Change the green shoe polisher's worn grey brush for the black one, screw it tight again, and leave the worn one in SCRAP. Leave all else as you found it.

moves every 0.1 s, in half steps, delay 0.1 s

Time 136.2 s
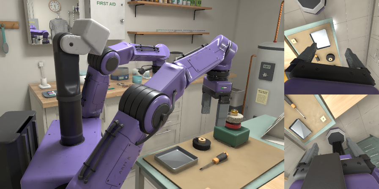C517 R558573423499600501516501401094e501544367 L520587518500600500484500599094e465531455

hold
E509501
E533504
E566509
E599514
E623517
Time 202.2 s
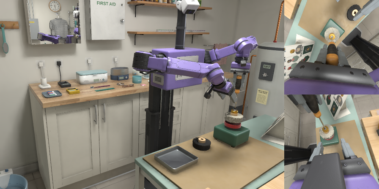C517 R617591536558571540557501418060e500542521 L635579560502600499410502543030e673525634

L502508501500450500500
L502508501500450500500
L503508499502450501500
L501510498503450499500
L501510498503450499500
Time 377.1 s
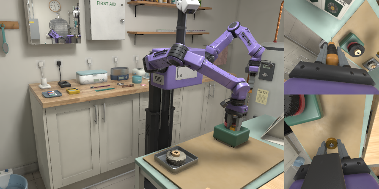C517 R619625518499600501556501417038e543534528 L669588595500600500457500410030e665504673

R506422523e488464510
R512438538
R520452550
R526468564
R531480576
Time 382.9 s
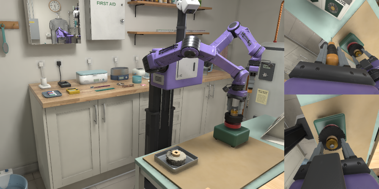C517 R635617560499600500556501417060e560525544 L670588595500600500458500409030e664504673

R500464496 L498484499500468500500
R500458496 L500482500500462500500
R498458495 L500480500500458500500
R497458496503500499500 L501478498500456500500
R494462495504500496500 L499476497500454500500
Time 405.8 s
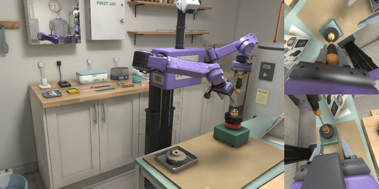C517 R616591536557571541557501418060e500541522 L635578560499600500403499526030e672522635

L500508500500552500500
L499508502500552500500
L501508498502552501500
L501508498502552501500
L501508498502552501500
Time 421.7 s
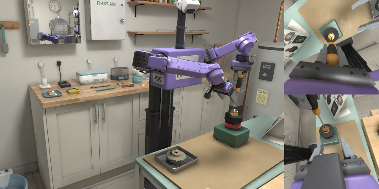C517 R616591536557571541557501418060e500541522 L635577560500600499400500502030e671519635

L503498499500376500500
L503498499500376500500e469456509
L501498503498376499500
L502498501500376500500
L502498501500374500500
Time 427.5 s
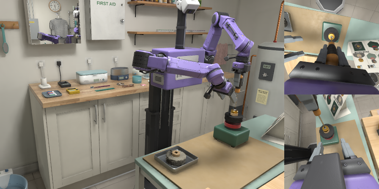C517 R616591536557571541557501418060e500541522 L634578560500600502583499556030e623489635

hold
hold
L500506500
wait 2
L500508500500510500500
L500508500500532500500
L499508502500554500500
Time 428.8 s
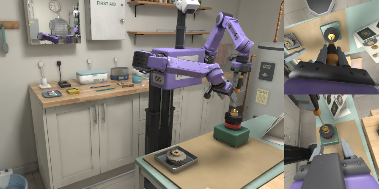C517 R616591536557571541557501418060e500541522 L634579560501600501599499510030e630490636

L500506500500582500500
L500506500500582500500
L501508498502580501500
L501508498502580501500
L504508500501580503500
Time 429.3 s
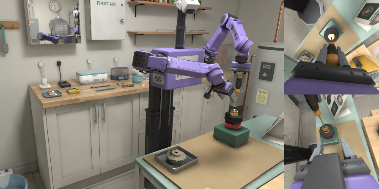C517 R616591536557571541557501418060e500541522 L634579560502600501590499457030e638492637

L504508502499580502500
L504506502499580502500
L500508500500582500500
L501508498502582501500
L501508498502580501500
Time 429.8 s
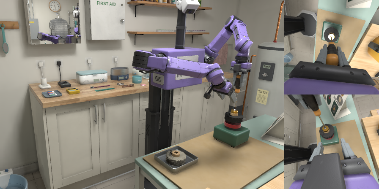C517 R616591536557571541557501418060e500541522 L634579560502600500555499417030e647495638

L501506498502580501500
L503506499501580503500
L502508501499580502500
L502508501499580502500
L500506500500580500500
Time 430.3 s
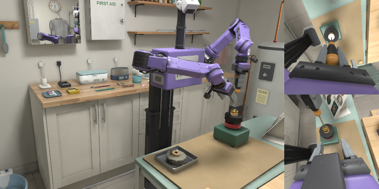C517 R616591536557571541557501418060e500541522 L635579560501600500504500400030e654500638

L501506498502580501500
L501508498502582501500
L501508498502582501500
L502508501499582502500
L502506501499580502500
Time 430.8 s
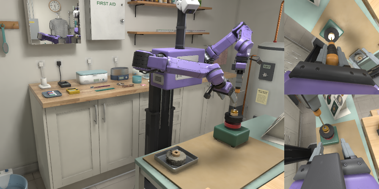C517 R616591536557571541557501418060e500541522 L635579560501600500452500413030e660505637

L502506501499580502500
L501508498502580501500
L501508498502580501500
L499508502500580500500
L502508501499580502500
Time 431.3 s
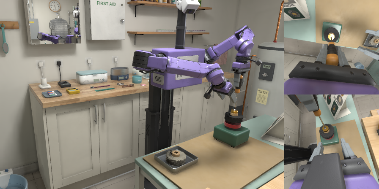C517 R616591536557571541557501418060e500541522 L635579560501600499416500445030e665510637

L503506504499580502500
L504506500501580503500
L501508498502580501500
L501508498502582501500
L500508500500582500500
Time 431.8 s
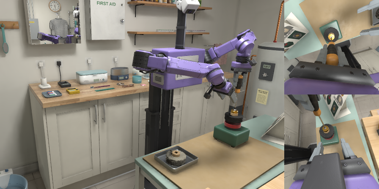C517 R616591536557571541557501418060e500541522 L635579560499600499400499502030e669516636

L500506500500582500500
L499506502500580500500
L501508498502580501500
L504508500501580503500
L504508500501580503500
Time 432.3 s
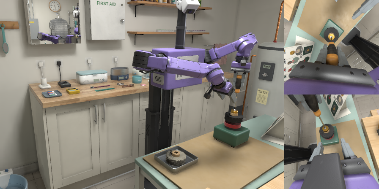C517 R616591536557571541557501418060e500541522 L635579560500600500415500553030e672521635

L503508504499580502500
L499504502500570500500
L500498500
L503496499502518501500
L503496499502500501500
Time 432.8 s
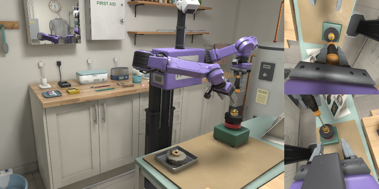C517 R616591536557571541557501418060e500541522 L635579560499600500447500585030e674526634

L502496501500494500500
L499494502
L499494502
L502492501500498500500
hold
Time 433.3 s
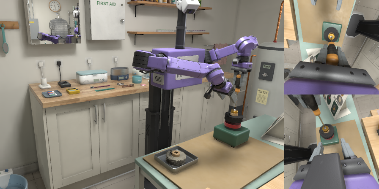C517 R616591536557571541557501418060e500541522 L635578560499600500445499584030e674525634

L500496500
hold
hold
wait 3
Le502508496
L500500500500486500500e504512496
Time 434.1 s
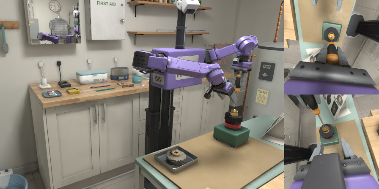C517 R616591536557571541557501418060e500541522 L635577560499600500445499583030e674525635

L500498500500454500500
L500498500500420500500
L499498502500398500500e487468509
L498498499501388498500
L498498499501386498500
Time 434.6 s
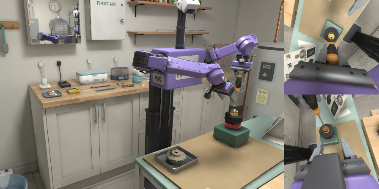C517 R616591536557571541557501418060e500541522 L635577560499600500416499554030e673523635

L501498498501384498500
L501500503498384499500
L502500501498382499500
L501498503498384499500
L502498501500382500500
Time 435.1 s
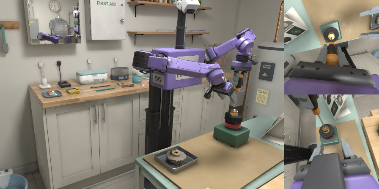C517 R616591536557571541557501418060e500541522 L635577560500600499403499477030e668514637

L502498501500382500500
L500498500500382500500
L500498500500384500500
L499498497501384498500e456460503
L499498497501384498500e462466501
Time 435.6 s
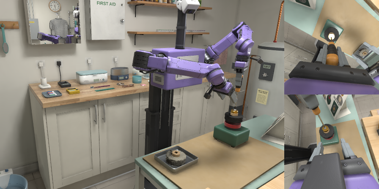C517 R616591535557571541557501418060e500541522 L635577561500600499442500419030e660505639

L500498500501382498500
L502500501500382500500
L500500504498382499500
L500498504498384499500
L502498501500396500500
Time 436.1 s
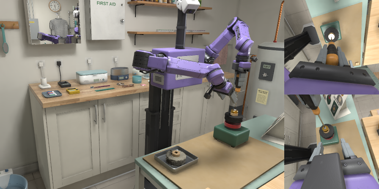C517 R616591535557571541557501418060e500541522 L635577561501600500526500403030e651498639

L502498501500430500500
L501498498500462500500
hold
hold
hold
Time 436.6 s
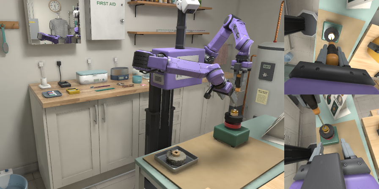C517 R616591535557571541557501418060e500541522 L635577560501600500561500421030e644494639

L499500502
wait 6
L501500498
hold
hold
hold
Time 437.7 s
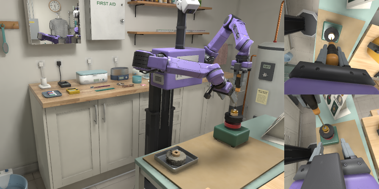C517 R616591536557571541557501418060e500541522 L635577560501600500561500421030e644494638

hold
hold
hold
hold
hold
hold
L498498499
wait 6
L500500500
L500502500
L500504500
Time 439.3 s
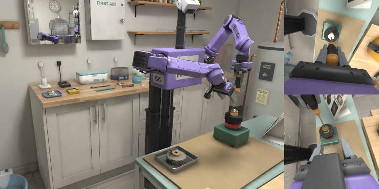C517 R616591536557571541557501418060e500541522 L634577560501600500561500421030e644494638

L499506502
L501506503
L501506503
L502506501
L500506500
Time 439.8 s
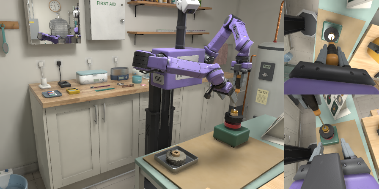C517 R616591536557571541557501418060e500541522 L635578560501600500561499421030e644494638

L500506500
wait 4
L502506501
hold
L500508500
L502508501500508500500
L502508501500528500500
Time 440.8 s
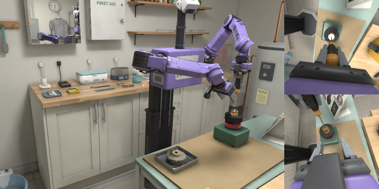C517 R616591536557571541557501418060e500541522 L634579560501600500561499421030e644494638

L502508501500550500500
L502508496502564501500
L501508498502570501500
L500508500500572500500
L500508500500574500500
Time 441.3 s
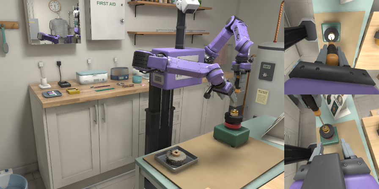C517 R616591536557571541557501418060e500541522 L635579560501600500535500406030e649496638

L500508500500574500500
L501506498502574501500
L501508498502574501500
L501508498502574501500
L504508502499574502500
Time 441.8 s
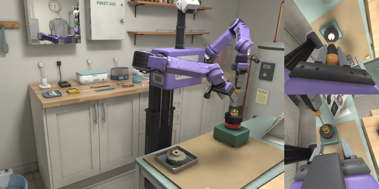C517 R616591536557571541557501418060e500541522 L635579560502600500486500401030e655500638

L502508501499574502500
L504506502499574502500
L500508500500574500500
L500508500500574500500
L502508501500576500500
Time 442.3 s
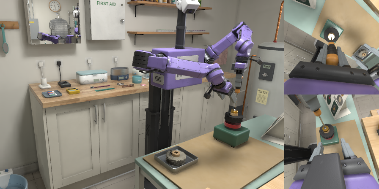C517 R616591536557571541557501418060e500541522 L635579560501600499440499420030e661505638

L502508501500576500500
L501508498502574501500
L501508498502574501500
L501508498502574501500
L500508500500574500500
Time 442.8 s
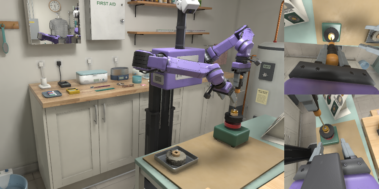C517 R616591536557571541557501418060e500541522 L635579560500600499409500459030e665510637

L504508502499574502500
L504508502499574502500
L499508502500574500500
L502508501500574500500
L502508501500574500500
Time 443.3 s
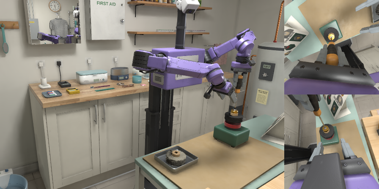C517 R616591536557571541557501418060e500541522 L635579560499600499400499508030e669515637

L503508499502574501500
L503508499502574501500
L503508499502576501500
L502508501500576500500
L499508502500576500500
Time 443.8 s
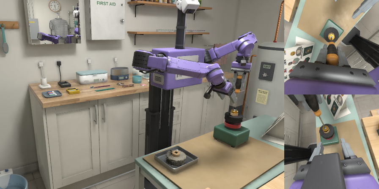C517 R616591536557571541557501418060e500541522 L635579560499600500416499555030e672520635

L500502500500564500500
L502498501
L501496498502516501500
L500496500500498500500
L500496500500492500500
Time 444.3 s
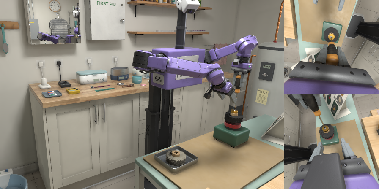C517 R616591535557571541557501418060e500541522 L635579560499600500442499581030e673524635

hold
L502494501
L502494501
L500494500
L500496500
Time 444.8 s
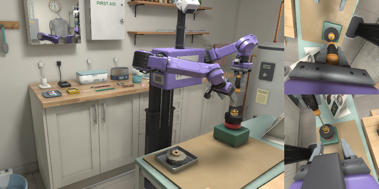C517 R616591536557571541557501418060e500541522 L635578560499600500439499579030e673523635

hold
hold
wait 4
Le504508497
L500500500500486500500e505512498
L500500500500454500500
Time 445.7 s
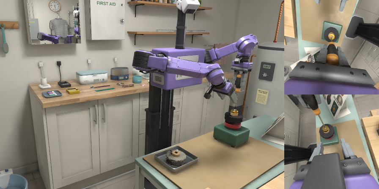C517 R616591536557571541557501418060e500541522 L635578560499600500439499579030e673523635

L502498501500420500500e493484505
L498498499501398498500
L496498498501388498500
L496498500499386497500
L499498502498384499500
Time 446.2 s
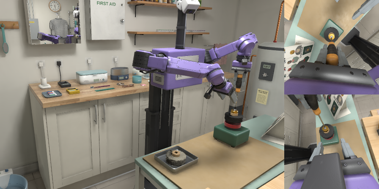C517 R616591536557571541557501418060e500541522 L635578560499600500409499541030e671520635

L501498503498384499500
L502498501500382500500
L502498501500382500500
L503498499500382500500
L500498500498384499500
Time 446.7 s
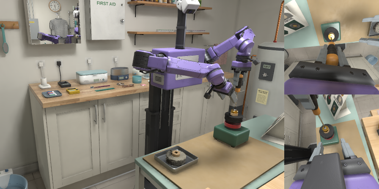C517 R616591536557571541557501418060e500541522 L635578560500600499407500463030e665510637

L503500499500384500500
L502498501500384500500e458460503
L502498501500382500500e461466503
L500498500501382498500
L498500499501382498500
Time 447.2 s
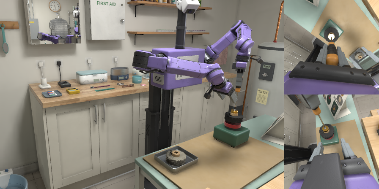C517 R616591536557571541557501418060e500541522 L635578560500600499454499411030e657502638

L498498499501384498500
L499498502498384499500
L501498503498384499500e444468501
L504498502500396500500
L502498501500428500500
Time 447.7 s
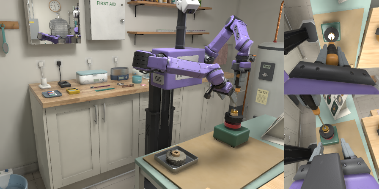C517 R616591535557571541557501418060e500541522 L634578560501600500540499408030e646495638

hold
hold
hold
hold
hold
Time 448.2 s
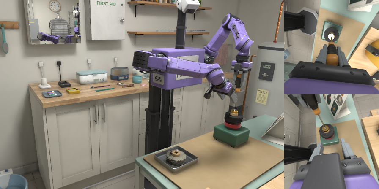C517 R616591536557571541557501418060e500541522 L635577560501600501566500425030e642493638

L500500500
L500502500
L500504500
L499506502
L499506502
L499506502
L500506500
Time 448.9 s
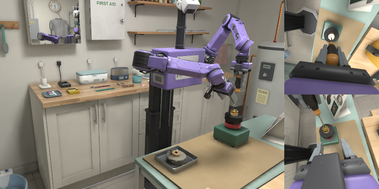C517 R616591536557571541557501418060e500541522 L634578560501600501566499425030e642493638

L500506500
L500508500
hold
hold
hold
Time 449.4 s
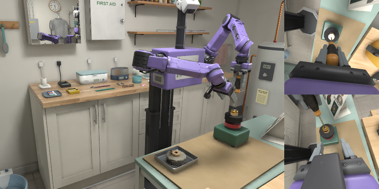C517 R616591536557571541557501418060e500541522 L634579560501600500566499425030e642493638

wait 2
L500508500
hold
L500510500500508500500
L500510500500528500500
L501510498502548501500
L501510498502564501500
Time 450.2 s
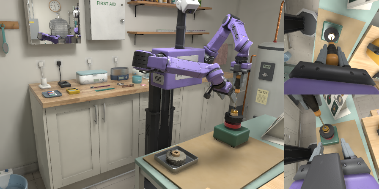C517 R616591536557571541557501418060e500541522 L634579560502600500560499420030e642493638

L504510500501570503500
L504510502499574502500
L504510502499574502500
L500510500500574500500
L501508498502574501500
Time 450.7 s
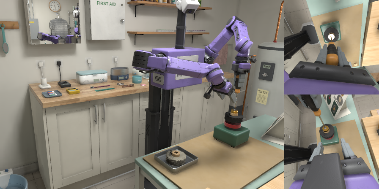C517 R616591536557571541557501418060e500541522 L635579561501600499522499402030e649496638

L501510498502574501500
L501510498502574501500
L499510502500574500500
L499510502500574500500
L504510500501574503500
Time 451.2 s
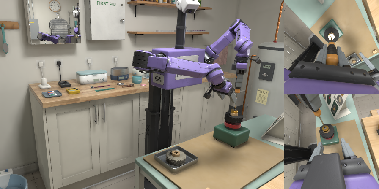C517 R616591536557571541557501418060e500541522 L635579560502600499468500405030e655501638

L502510501502574501500
L504510500501574503500
L501510503500574500500
L501510503500574500500
L503510499502576501500
